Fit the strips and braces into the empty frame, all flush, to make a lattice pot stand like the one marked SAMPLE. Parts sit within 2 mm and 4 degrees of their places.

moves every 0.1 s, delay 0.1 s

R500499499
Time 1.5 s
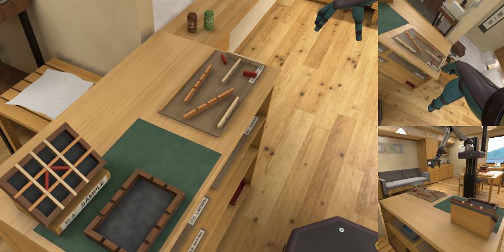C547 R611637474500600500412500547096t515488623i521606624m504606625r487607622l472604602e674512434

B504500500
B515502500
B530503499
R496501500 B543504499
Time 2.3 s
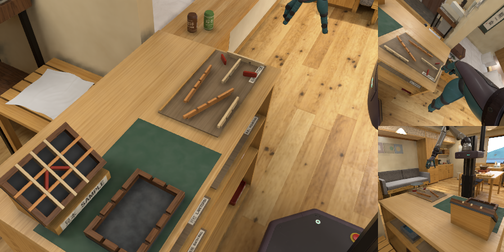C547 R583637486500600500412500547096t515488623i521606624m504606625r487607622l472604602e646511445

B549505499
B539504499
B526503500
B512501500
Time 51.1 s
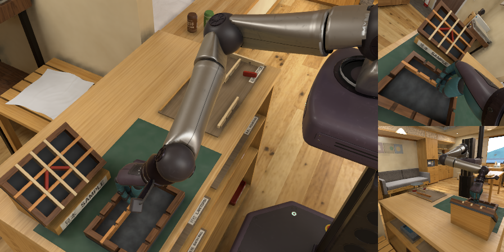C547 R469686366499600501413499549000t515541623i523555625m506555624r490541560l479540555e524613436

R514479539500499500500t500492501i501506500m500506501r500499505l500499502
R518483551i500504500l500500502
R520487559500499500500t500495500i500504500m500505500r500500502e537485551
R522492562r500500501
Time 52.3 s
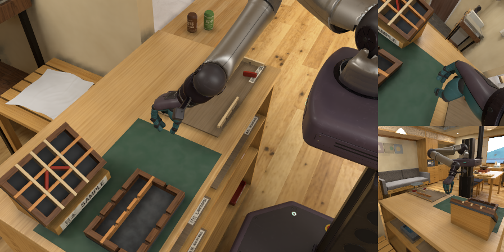C547 R489679423499600500412499547020t515529624i524564625m506565625r490540566l478539559e569597476

R522498564
R522499564e555475512
R522498564500499500500
R522501564e548477505
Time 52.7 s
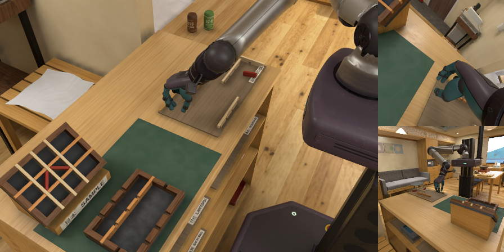C547 R496679444500600500411500546020t515529624i524564625m506565625r490540566l478539559e587588480

R522504563500499500500
R522508561e537484500
R522510560500499500500
R521514556e524491499
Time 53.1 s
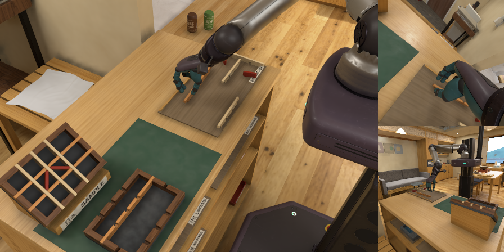C547 R503682465500600500411500545020t515529624i524564625m506565625r490540566l478539559e600582480

R519514552
R516517543
R513519534e507505500
R508520522
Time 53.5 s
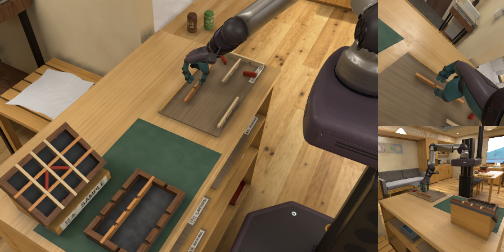C547 R509687480500600500410500544021t515529624i524564625m506565625r490540566l478539559e604580480

R505520512
R503518505
R502515502
R501511500
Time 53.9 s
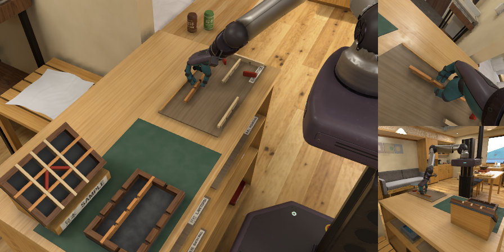C547 R510693484500600500410500544021t515529624i524564625m506565625r490540566l478539559e604585480

R500507499
R500504499
hold
hold
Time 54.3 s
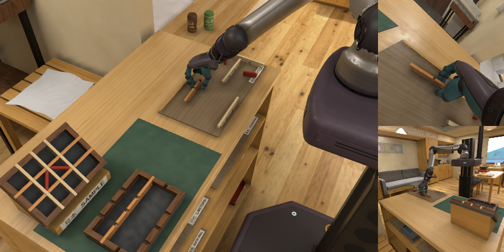C547 R510695484500600500410500544021t515529624i524564625m506565625r490540566l478539559e604587480

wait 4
R500499498
hold
hold
hold
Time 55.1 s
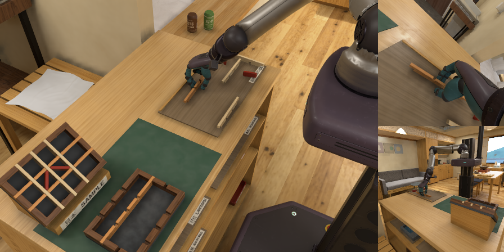C547 R510695483500600500410500544021t515529624i524564625m506565625r490540566l478539559e604587480

hold
R499499499500499500500
R498499499t500501500e499502500
R497499499t501505499i500498500m500498499r500500499l501500499
R498499499t501500500i500501500m501500500r500499500l501500501
R499499500501500500500t500504500i500499500m500498500r500500499l501500500
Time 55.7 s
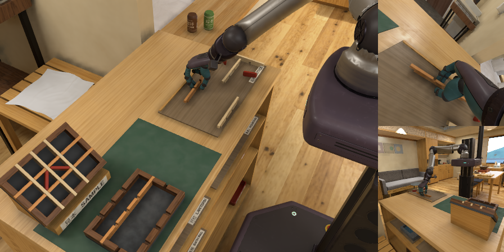C547 R510695483500600500410500544017t515531624i524563625m506564625r490540566l479539559e604588480

Rt500504499i500499499m500498499r500500497l500500498
R500499499t500504499
Rt500499500i499500500m500499500r500500501l500500501
Rt500501500i500499500m500499500r500501500l501500500
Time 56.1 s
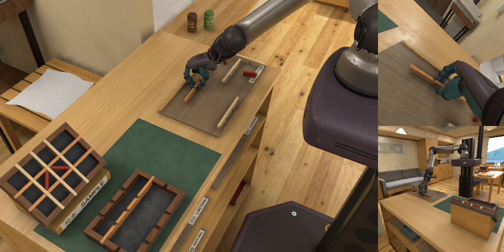C547 R509695484500600501410500544012t516535623i524562624m506562624r490540563l479539557e604588480

Rt500497501i500503501m500502501r500500502l500500502
Rt500502500i500500501m500499500r500501500l500500499
Rt500499501i500498501m500499501r500500502l500500501
Rt500502500i500499500m500499500r500500501
Rt500502501i500495500m500497501
